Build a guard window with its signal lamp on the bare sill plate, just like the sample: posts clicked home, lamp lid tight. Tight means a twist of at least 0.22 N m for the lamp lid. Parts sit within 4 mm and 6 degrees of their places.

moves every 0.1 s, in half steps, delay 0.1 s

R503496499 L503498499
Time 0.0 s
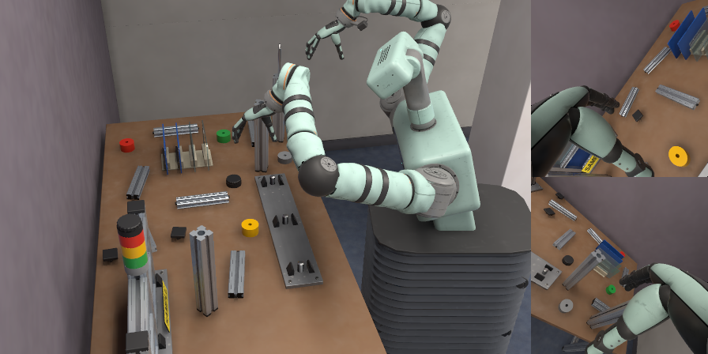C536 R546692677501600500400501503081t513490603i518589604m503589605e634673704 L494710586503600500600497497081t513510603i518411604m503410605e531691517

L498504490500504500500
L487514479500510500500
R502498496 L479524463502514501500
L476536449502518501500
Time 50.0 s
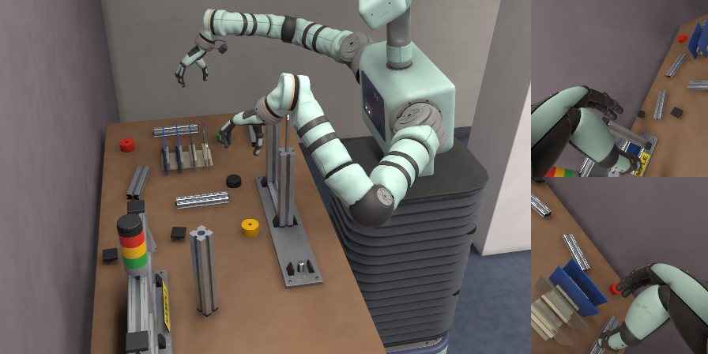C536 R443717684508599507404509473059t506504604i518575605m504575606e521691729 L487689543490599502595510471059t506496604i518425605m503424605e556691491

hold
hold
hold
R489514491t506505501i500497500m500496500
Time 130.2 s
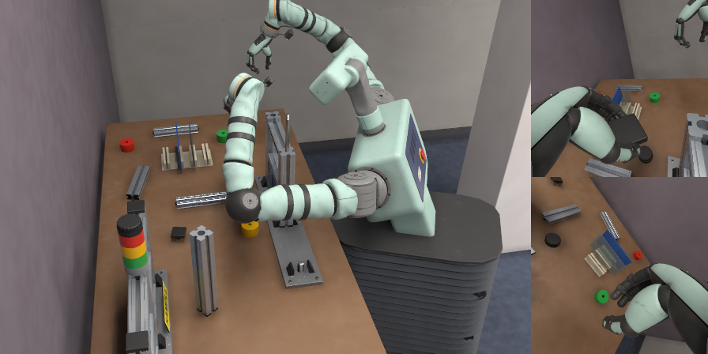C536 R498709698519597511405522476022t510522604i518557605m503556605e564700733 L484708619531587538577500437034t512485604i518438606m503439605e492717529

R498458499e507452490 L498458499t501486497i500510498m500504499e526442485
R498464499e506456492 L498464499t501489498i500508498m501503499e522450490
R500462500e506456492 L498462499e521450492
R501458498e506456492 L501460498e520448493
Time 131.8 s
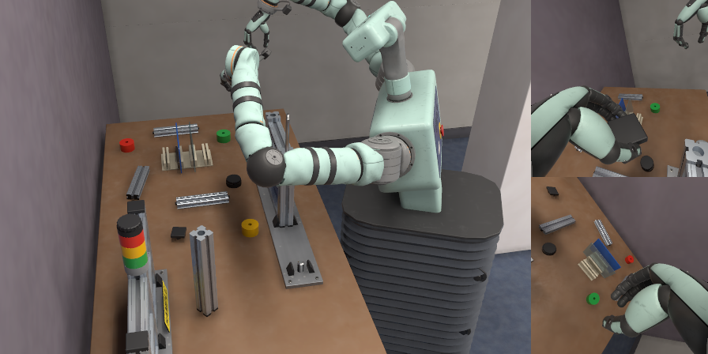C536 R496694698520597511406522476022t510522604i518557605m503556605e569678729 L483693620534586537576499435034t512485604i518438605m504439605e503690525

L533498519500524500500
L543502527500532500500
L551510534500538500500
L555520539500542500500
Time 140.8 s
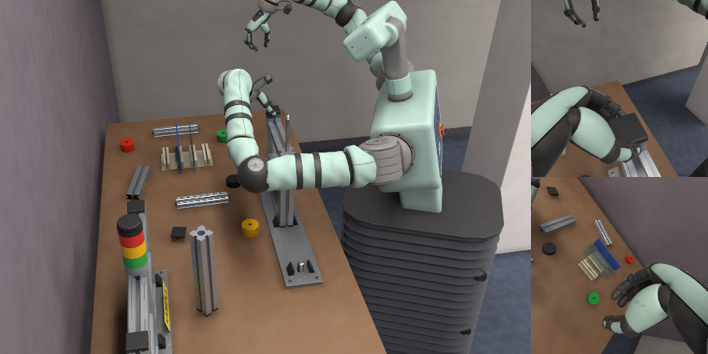C536 R496694699520597511406522476022t510522604i518557605m503556605e569677729 L504718637563578504519490402033t513484604i518437605m504441605e496710545

L503500497
hold
L505502498
L504500500
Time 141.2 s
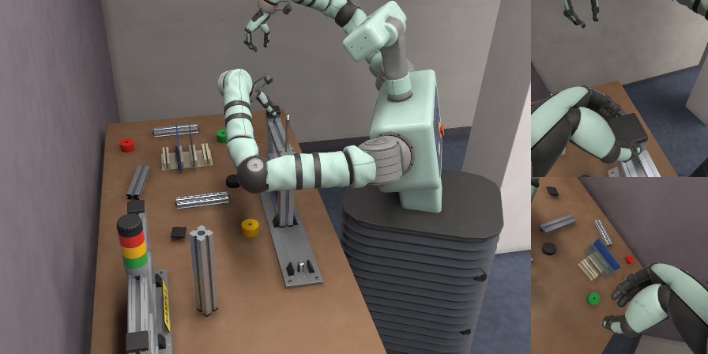C536 R496694698520597511406522476022t510522604i518557605m503556605e569677729 L504718637563578504519490402032t513484604i518437605m503442604e496710545

L502500501
L500500500
hold
L499502497
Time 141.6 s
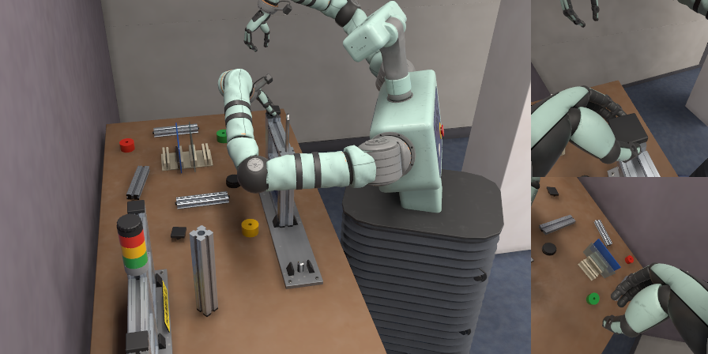C536 R496693698520597511406522476022t510522604i518557605m503556605e569677729 L504718637563578504519490402032t513485604i518438605m503442604e496710546

L500502496
L502500496
hold
hold
hold
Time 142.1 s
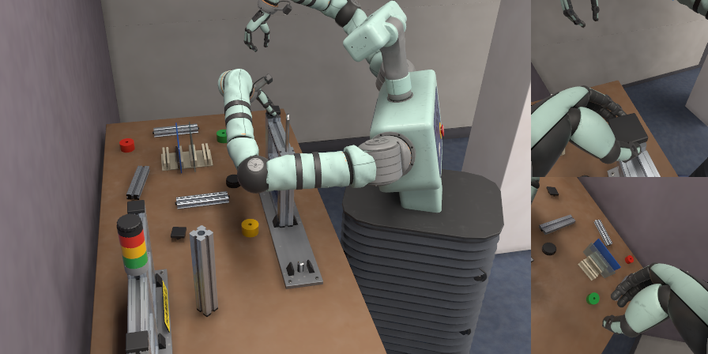C536 R496694698520597511406522476022t510522604i518557605m503556605e569677729 L504718637563578504519490402032t513484604i518437605m504442604e496710545

hold
L500500496
L498502495
hold
L501500494
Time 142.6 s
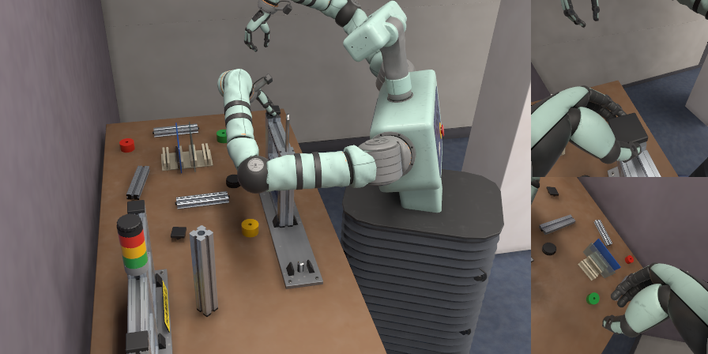C536 R496693699520597511406522476022t510522604i518557605m503556605e569677729 L504718637563578504519490402032t513484604i518437605m504442605e496710545

hold
L502502496
L503502497
L504500500
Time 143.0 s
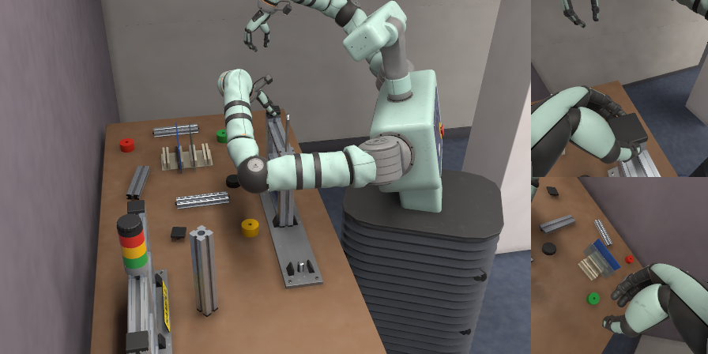C536 R496694699520597511406522476022t510522604i518557605m503556605e569677729 L504718637563578504519490402032t513484604i518437605m504442604e496710545

hold
L503500499
L500500500
hold
L499500497
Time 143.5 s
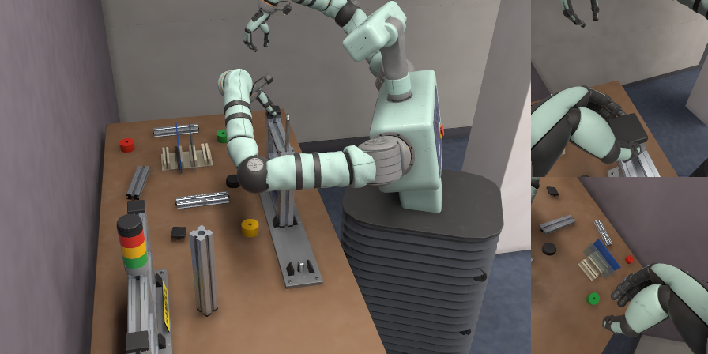C536 R496693698520597511406522476022t510522604i518557605m503556605e569677729 L504718637563578504519490402032t513484604i518437605m503443604e496710546

L500502496
L502502496
L502500496
hold
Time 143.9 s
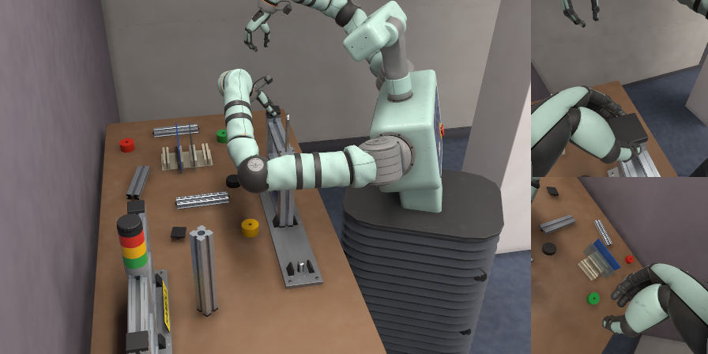C536 R496694699520597511406522476022t510522604i518557605m503556605e569677729 L504718637563578504519490402032t513484604i518437605m504442604e496710545

hold
hold
L498500495
hold
L500502496
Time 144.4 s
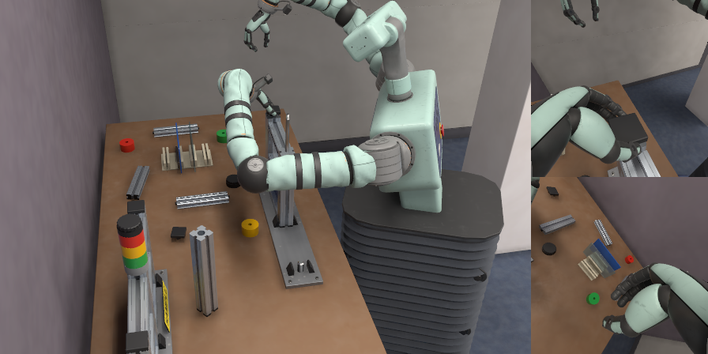C536 R496694699520597511406522476022t510522604i518557605m503556605e569677729 L504718637563578504519490402032t513484604i518437605m504442605e496710545

L501502494
L502500494
L503502497
hold
